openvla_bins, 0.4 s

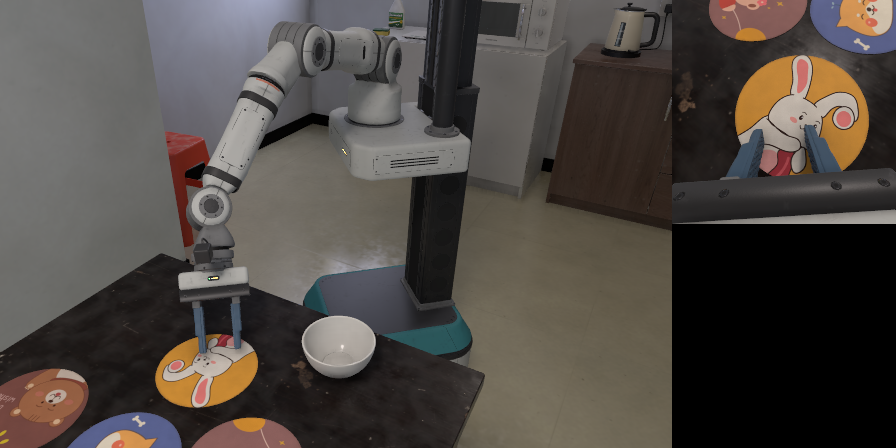R -190 196 865, 11 99 -12, -98 9 -16, 44. Camera 1358, 0 -87 -49

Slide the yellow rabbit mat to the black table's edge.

160 112 156 128 128 128 103
